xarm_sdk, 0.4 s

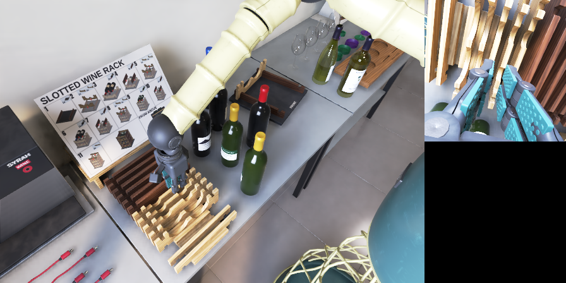R 654 247 981, 0 -1 -100, 100 -5 0, 16. Base. Camera 276 491 1708, 43 -46 -77, -73 -68 0
arm.set_servo_cartesian([653.9, 246.9, 980.8, -179.9, 0.3, 87.3])
arm.set_gripper_position(120)
base.move(0.0, 0.0, 0.0)

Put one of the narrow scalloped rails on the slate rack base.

arm.set_servo_cartesian([647.7, 264.5, 908.9, -180.2, 0.0, 87.4])
